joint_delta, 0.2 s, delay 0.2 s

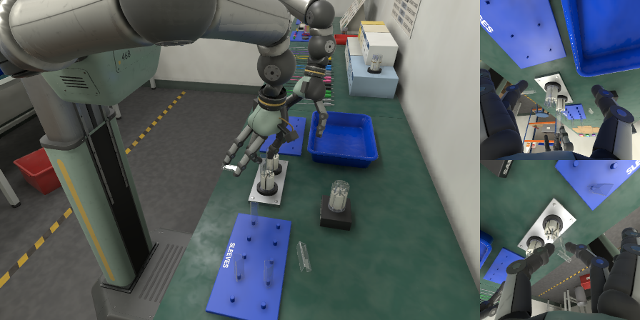R joints 106 22 -110 108 -69 15 -51, 458 -54 136, -10 7 -99, -69 -73 1, 15, tips 0 -17 145, 23 95 135, 0 15 147, -23 95 135. L joints 96 42 -107 94 -65 23 -59, 529 165 107, -15 -34 -93, 92 -39 0, 105, tips 0 62 145, 23 -102 129, 0 -61 147, -23 -102 129. Torso joints 730. Base. Camera 560 -671 568, -21 79 -58, 97 24 -3

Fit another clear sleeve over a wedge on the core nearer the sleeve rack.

R498499499499502497500485t500502499i500500500m500497498r500500500 L500500500500500500500501t500500500i500500500m500499500r500500500 B500500500
